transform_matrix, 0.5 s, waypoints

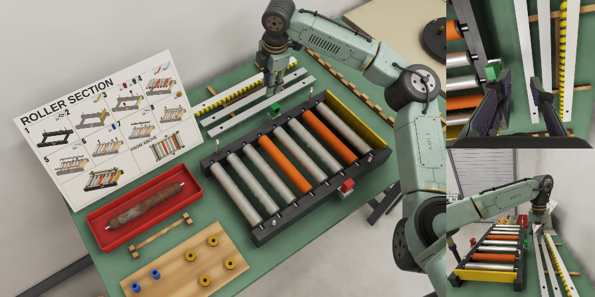R 808 -37 982, 0 0 -100, 99 -15 0, 31. Base. Camera 236 486 1815, 46 -29 -84, -55 -84 -2
matrix: 0.152 0.988 -0.003 0.808 0.988 -0.152 0.001 -0.037 0.000 -0.003 -1.000 0.982; gripper: 0.031
base: 0.000 0.000 0.000

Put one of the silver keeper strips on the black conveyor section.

matrix: -0.003 1.000 -0.003 0.828 1.000 0.003 -0.005 -0.041 -0.005 -0.003 -1.000 0.910
base: 0.000 0.001 0.000
